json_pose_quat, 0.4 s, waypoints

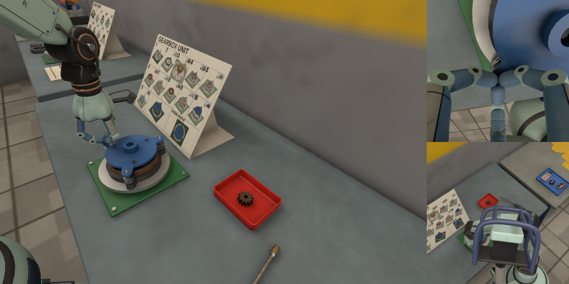R 236 256 85, 0 0 -100, -41 -91 0, 4, tips 0 -10 133, 9 6 133, -9 5 133. Base. Camera 350 -281 465, 28 73 -62, 94 -33 3
{"arm": {"position": [0.236, 0.256, 0.085], "rotation": [0.001, -0.978, 0.209, 0.002], "gripper": 0.004, "thumb": [0.000, -0.010, 0.133], "index": [0.009, 0.006, 0.133], "middle": [-0.009, 0.005, 0.133]}, "base": [0.000, 0.000, 0.000]}

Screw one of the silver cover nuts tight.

{"arm": {"position": [0.237, 0.255, 0.084], "rotation": [0.001, -0.993, 0.119, 0.002], "gripper": 0.014, "thumb": [0.000, -0.015, 0.133], "index": [0.012, 0.008, 0.133], "middle": [-0.012, 0.008, 0.133]}}
